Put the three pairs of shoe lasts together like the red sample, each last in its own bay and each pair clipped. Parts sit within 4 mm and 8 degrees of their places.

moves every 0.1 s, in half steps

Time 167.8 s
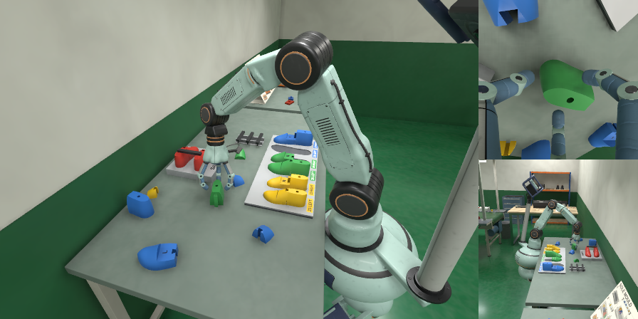C532 R481635424500597477497477403067t500459647i536521646m464521646e537524393

R502542500
R500530500
R500516500
hold
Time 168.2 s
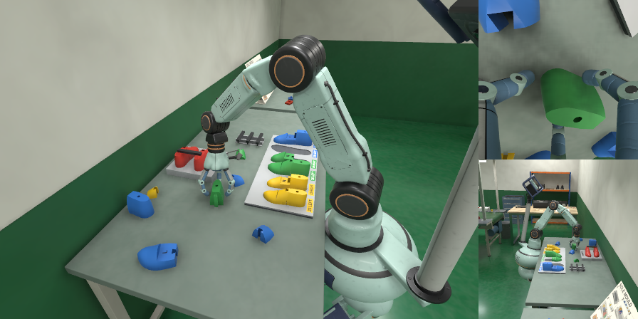C532 R481640424500597477497477403067t500459647i536521646m464521646e534526395

hold
R500500500t500507500i494497500m506497500
Rt500512500i490494500m510494500
Rt500512500i490494500m510494500
Rt500512500i490494500m510494500
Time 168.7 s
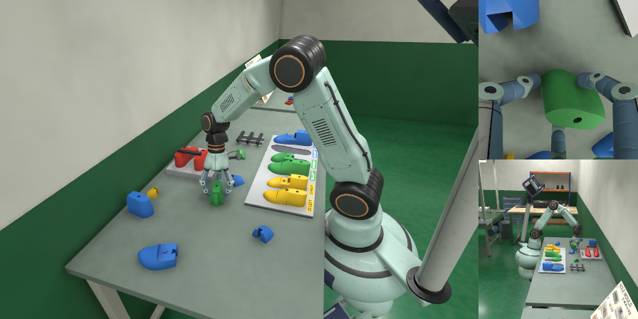C532 R481640424499597477497477403049t500469647i529516647m471517647e534526395

Rt500505500i500501500m499501500
Rt500503498i495498498m505498498
Rt500508496i488493495m512493495
R500500498t500513495i481488492m520489492
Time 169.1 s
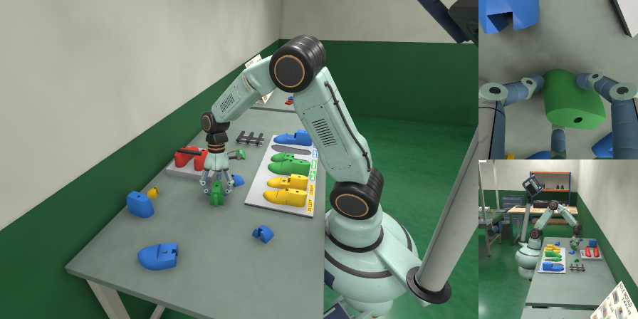C532 R481640424500597477497477403046t500472646i528516647m472516646e534526395

Rt500513495i480489492
hold
Ri481491492
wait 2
R500484500
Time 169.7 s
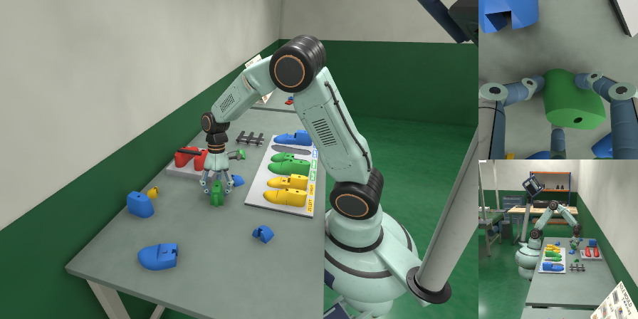C532 R481640424500597477497477403043t500473646i527515646m473515646e534526394

R500466502500502500500
R506442503502504500500
R515424507502508498500
R529430515502516498500
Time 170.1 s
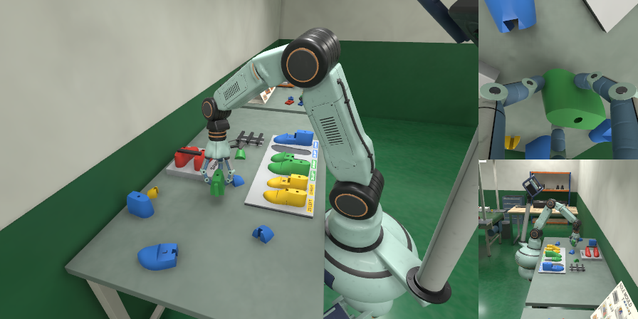C532 R483627425499598479492479403043t500473646i527515646m473515646e540522391

R546448526504526498500
R570464538504538498500
R593474548506550495500i480492492m519492492
R603478555506558495500
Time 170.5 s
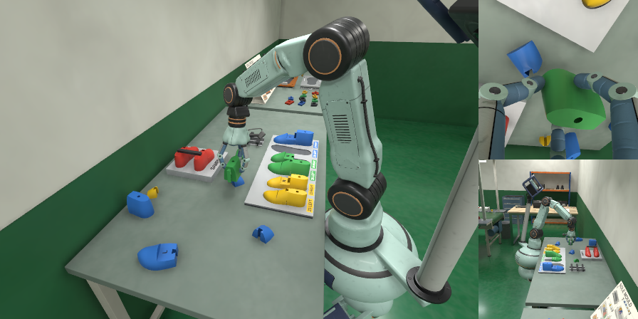C532 R500619434494598483461482410043t500473646i527515646m473515646e551518386

R603480555506558497500
R603480557506560497500
R603480555504560498500
R605486555504560500500
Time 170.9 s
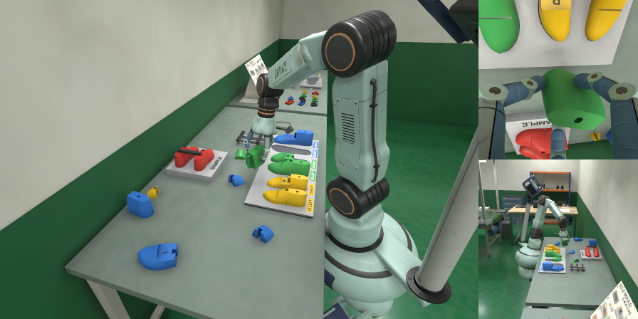C532 R522615446488599490425485435043t500473646i527515646m473515646e559515381

R603492555504558500500
R605496557502560502500
R605498557500560504500
R605500555500560504500
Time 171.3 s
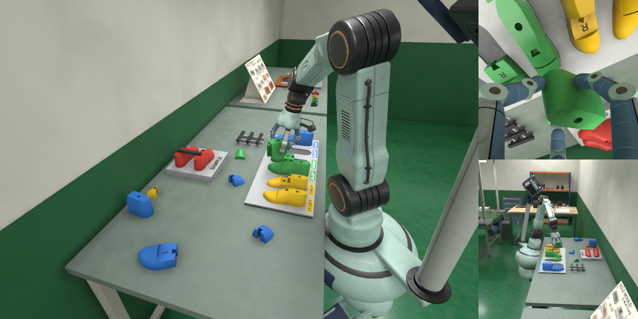C532 R545614458482598498405482474043t500473646i527515646m473515646e561515381

R605500557500560504500
R603502555499558506500i480492492m520493493
R597504552499554506500
R578512543498544504500
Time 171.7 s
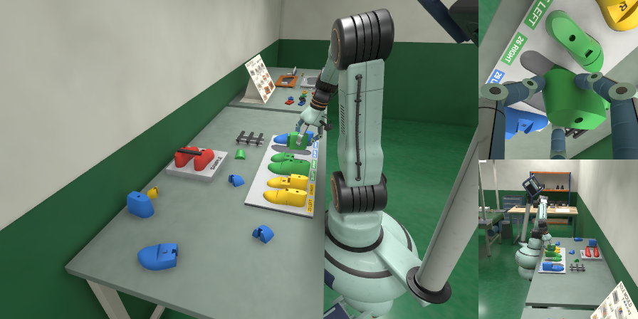C532 R566615469477597505404477516043t500474646i527515646m473516646e564514390

R555522531498532504500
R534546519498520502500
R517562509500510500500
R506556503
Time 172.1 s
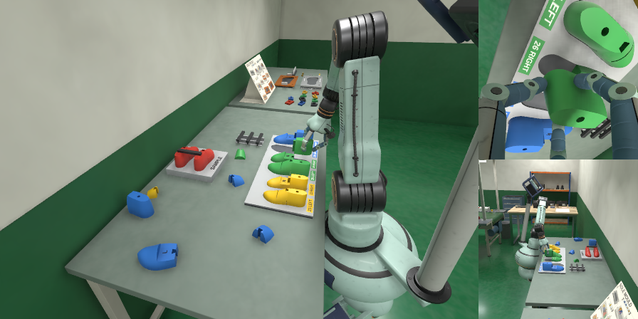C532 R573625473476597507407475528041t500476645i527515646m473516646e567515400

R500538502t500508498i479493492m521492492
R500520500
hold
hold
hold
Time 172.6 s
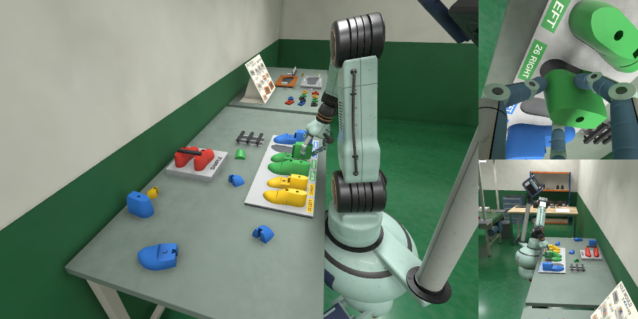C532 R573629473476597507407475528041t500476646i527515646m473516646e567516403

Ri478494492
R500500502
R502502502t500507497m522493492
R502504500500500498500
R502504500
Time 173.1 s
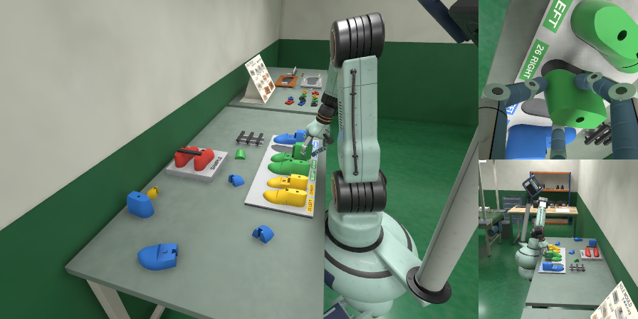C532 R573630473477597507407476528041t500476645i527515646m473516646e567516403

R500506500
R500506500
R500506500
R500506500
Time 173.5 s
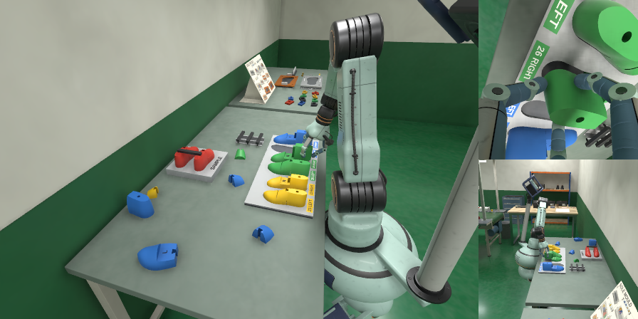C532 R573632473477597507407476528041t500476645i527515646m473516646e567517404

R500508500t500506498i478495492m522494492
R500508500m522494491
R498508500
R498510500t500505498i479495492m521494492
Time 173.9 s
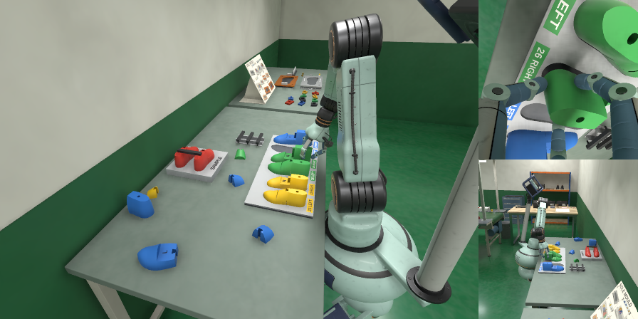C532 R573634473477597507407476528041t500476645i526516646m473516646e567517406

R500510500
R500508500i478495492
R500508500m522494492
R500508500
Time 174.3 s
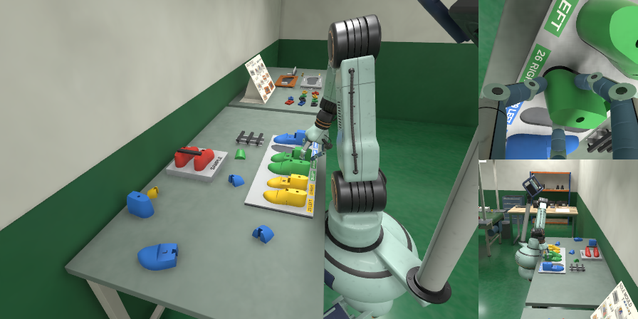C532 R573636473477597507407476528041t500476645i526516646m473516646e567517407

R500510500m522495492
R500508500
R500506498t500504498i478496492
R500498500
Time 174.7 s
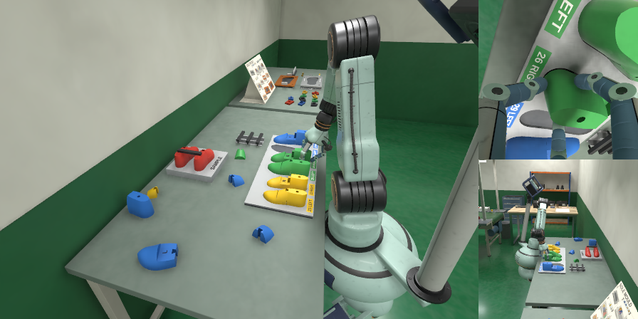C532 R573637473477597507407476528041t500476645i527516646m473516646e567518408

R500498500
Rt500504499
hold
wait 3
R500500500498500500500
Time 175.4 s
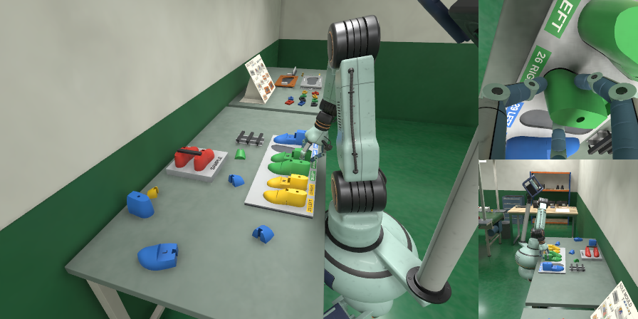C532 R573637473477597507407476528041t500476645i527516646m473516646e567518408

R500502498
hold
R498502496t500503499
R498500500
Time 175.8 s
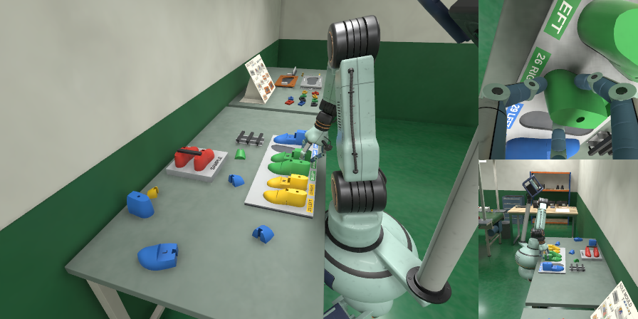C532 R573637473477597506407476529041t500476645i526516646m473516646e567518409

R498498502m522495491
R500500504500500502500
R502500504
hold
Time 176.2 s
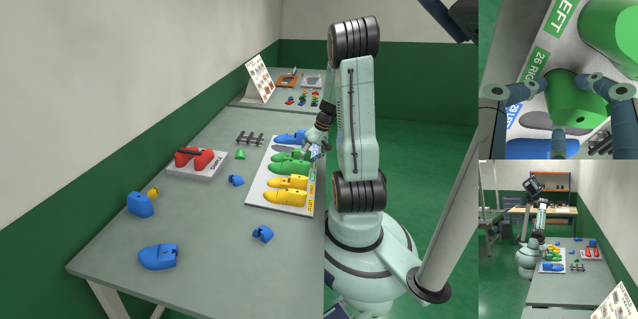C532 R573637473477597506407476528041t500476645i527516646m473516646e568518409

R500498498
R500500498
R500504500
R500504500
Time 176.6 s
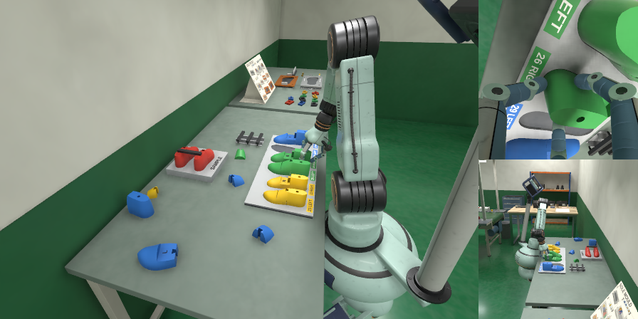C532 R573638473477597506407476528042t500476645i527516646m473516646e568518409

R500504500
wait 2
Ri483494494m517494494
Rt500501500i493499498m507498498
Rt500499500i501501500m499500500
Rt500497500i502502500m498502500
R500502500t500495500i504503500m496503500
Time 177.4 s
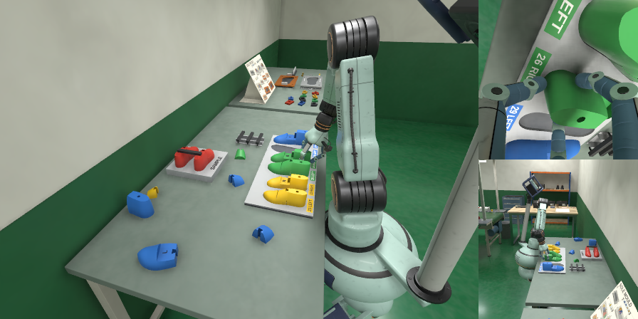C532 R573638473477597506407476528045t500475646i529516646m471517646e568518410

Rt500488501i507504500m493505500
Rt500489501i507504500m493504500
Ri502501500m498500500
R500498500
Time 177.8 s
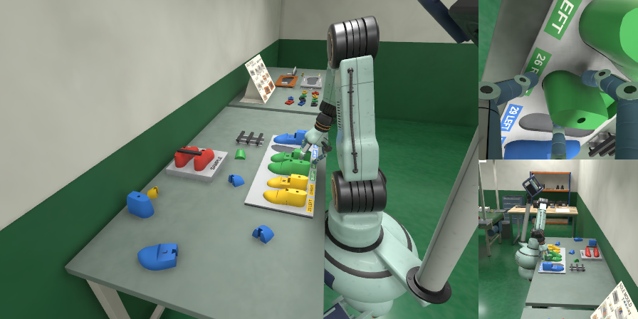C532 R573638473477597506407476529062t500463646i535520646m465521646e568518410

R500486500t500498500
R500470500
R498450498
R495434494t500499500
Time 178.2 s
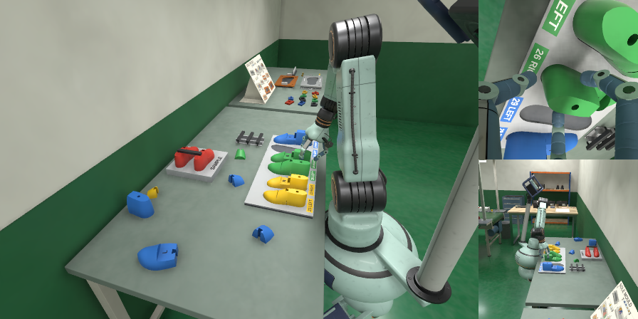C532 R573632473477597507407476529061t500462646i534520647m466519646e567517405

R483440485500498498500
R468460477t500498500i502501500m498501500
R437480471500496498500t500498500
R409494466498492498500t500496500i504502500m497502500
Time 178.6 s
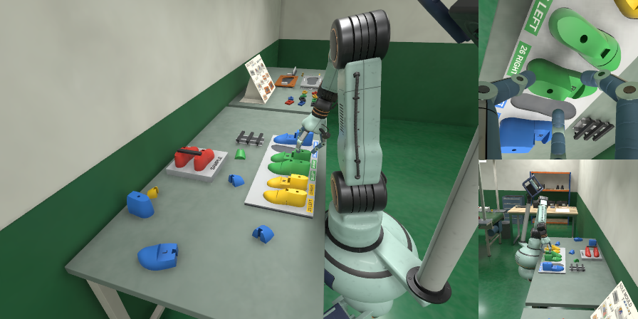C532 R565622469478597507406477527064t500460646i535520646m465520646e564515393

R395500465498490498500
R389500468500492498500t500496500i504502500m496502500
R386500462500492498500
R389500451500490498500t500496500i503502500m496502500
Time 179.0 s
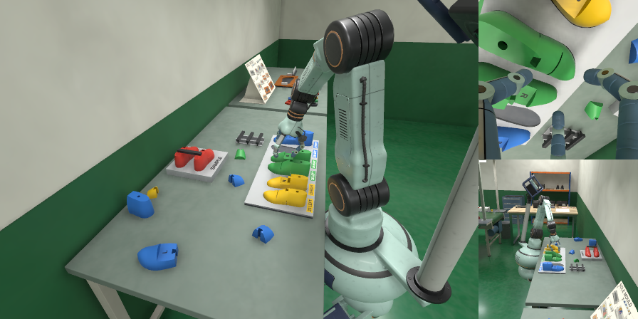C532 R541622461481598505404480521072t500456646i538522646m462522646e560515385

R396502441500490498500
R398502433500490498500t500496500i503502500m497502500
R405502426500490498500
R411502419498490498500t500496500i504502500m497502500
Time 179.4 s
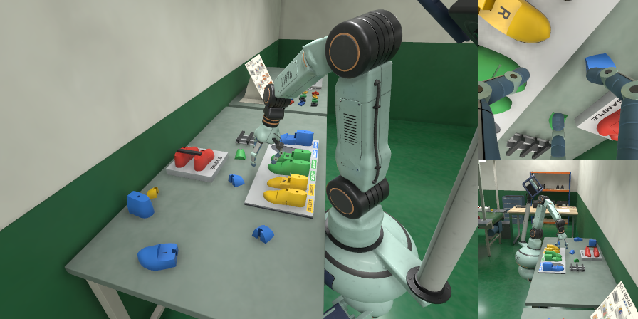C532 R519623447484599504402483514079t500452646i541524646m459524646e560515378

R418504411498492498500
R426502408498492498500t500497500i504502500m496502500
R435502401498490498500t500498500
R441502395498490498500t500498500
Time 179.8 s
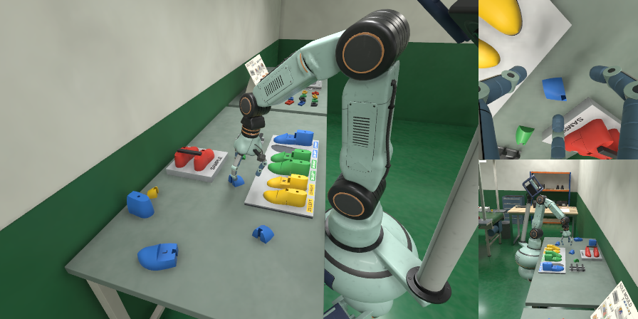C532 R503623426487599503401486507087t500448646i545526646m455526646e563514374

R452504390498490498500
R458502385498490498500
R464502389496492498500
R463502393496492498500
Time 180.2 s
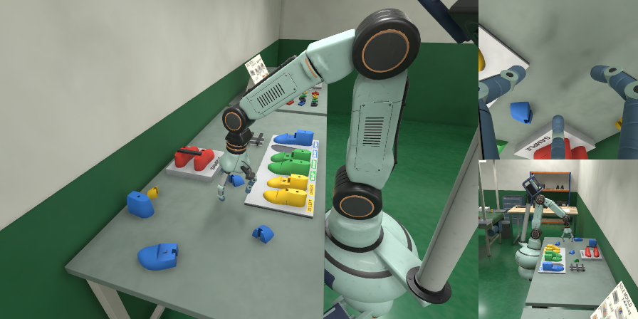C532 R493624402489599502401489501089t500447646i545526646m455526646e567514373

R447502400498492498500
R430502410498492498500
R416504415496494498500
R413506419496496500500
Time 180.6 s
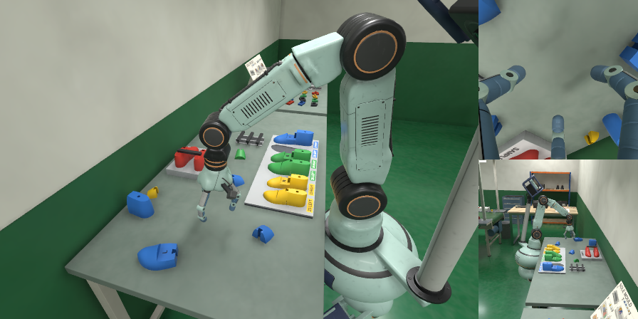C532 R479624382491600501401491496089t500447646i546526646m455526646e558515375

R408506418498496500500
R411504419498494500500
R415506423
R422510431498498500500
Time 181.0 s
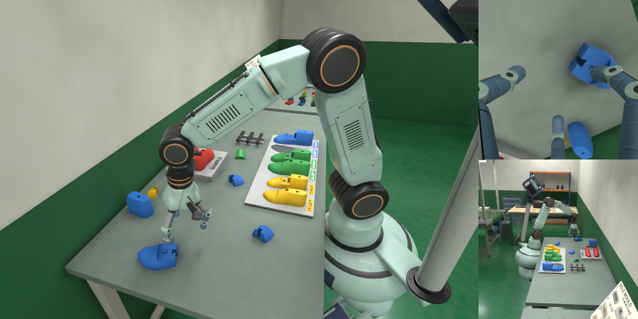C532 R460625365491600500401491493089t500447646i546526646m455526646e542521372

R443516449498498500500
R467518471498498500500
R487510487
R496504496
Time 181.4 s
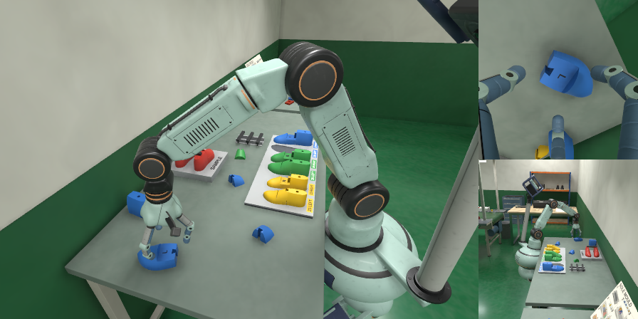C532 R452627357492600500401492492089t500447646i546526646m455526646e534526370

hold
hold
R500508500
R500518500
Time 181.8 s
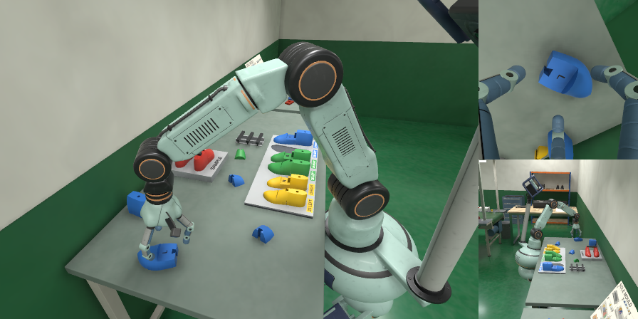C532 R452628357492600499401492492089t500447646i546526646m455526646e533526370

R500532500
R498544500498498500500
R500548500
R500546500
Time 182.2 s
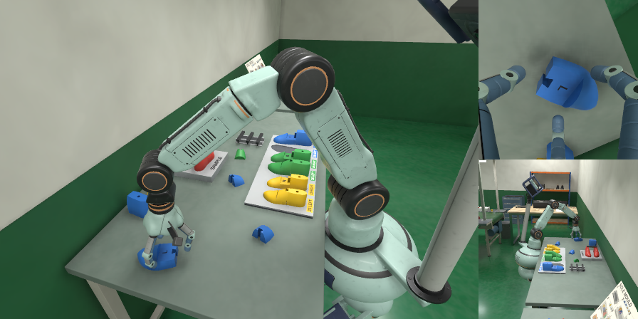C532 R452637357492600498401492491089t500447646i546526646m455526646e530529369

R500534500
R500522500
R500510500
hold
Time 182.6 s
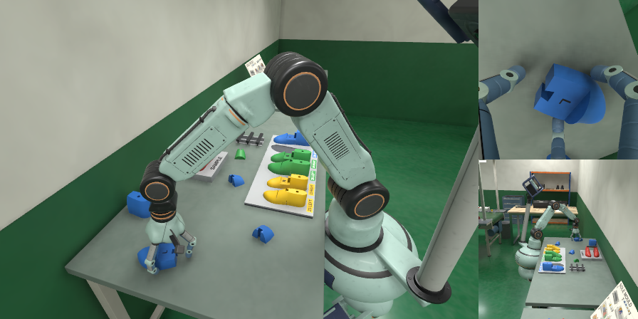C532 R452642357492600498401492491089t500447646i546526646m455526646e527530369

hold
Rt500512500i489494500m511494500
hold
Rt500512500i490494500m511494500
Rt500512500i500501500m500501500
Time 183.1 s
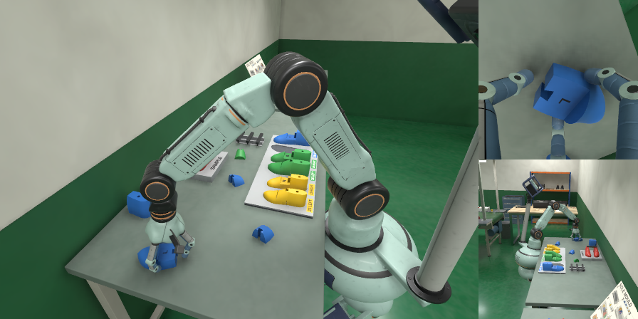C532 R452642357492600498401492491070t500459646i539521647m461521647e527530369

Rt500501500i496499500m503499500
Rt500502499i490496498m509496498
Rt500505498i484492497m516492497
Rt500509497i481490495m519490495
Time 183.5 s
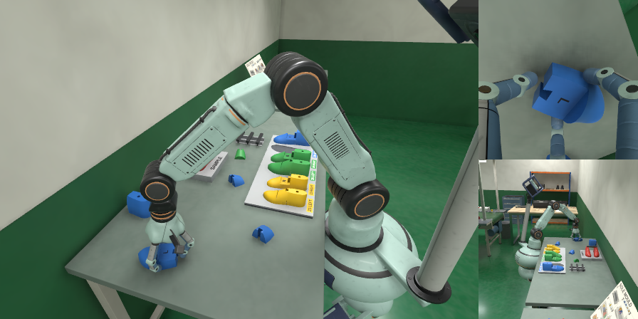C532 R452642357492600498401492491065t500464646i538520646m462520646e527530369

Rm518492496
hold
Ri482495496
Rm518495496
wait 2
R502486502
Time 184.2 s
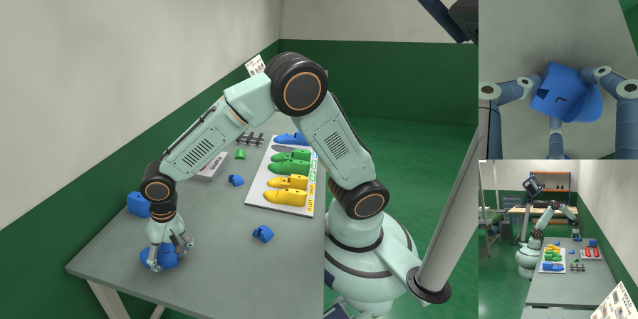C532 R452642357492600498401492491060t500469644i537517646m462517646e527530369

R502470504
R507458509500502502500
R516452521i482496496
R532458543500504500500
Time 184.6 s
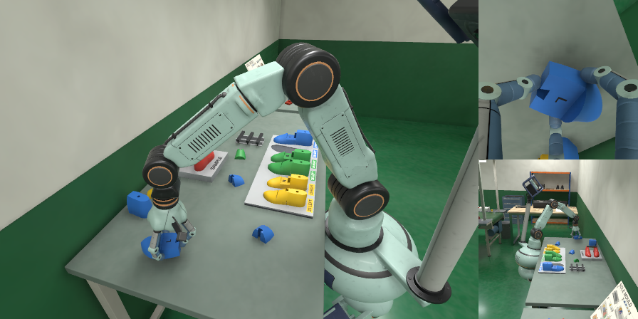C532 R454633360491600499401491492059t500469644i537517646m462517646e533526370

R548472564
R559480581500506500500
R566482591502508500500m518496496
R570484594502508500500
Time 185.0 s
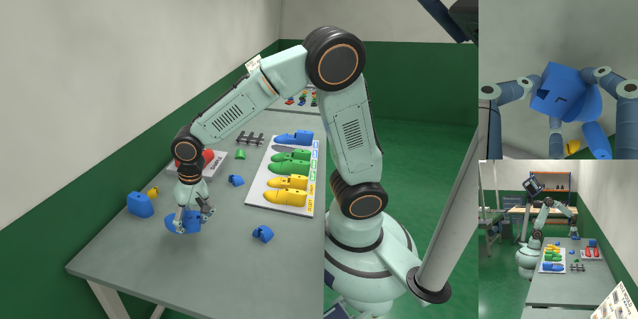C532 R468629379491600499401490497059t500469644i537517646m462517646e545520375

R569484594502508500500
R569484594502508500500t500502500
R571484596502506498500
R570484594500506498500
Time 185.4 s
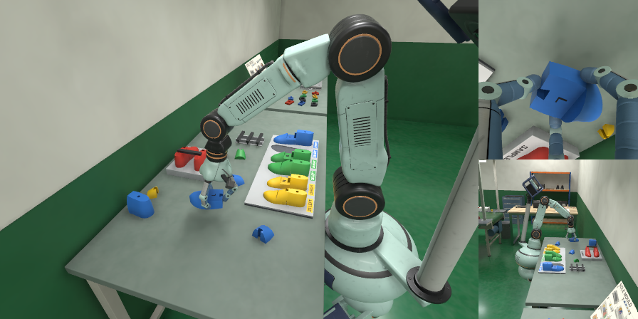C532 R483625399490600499400490502059t500469644i537517646m462517646e556516376

R570486592500508500500
R570486592502508500500m519496496
R570486594504508500500
R569486596502508498500
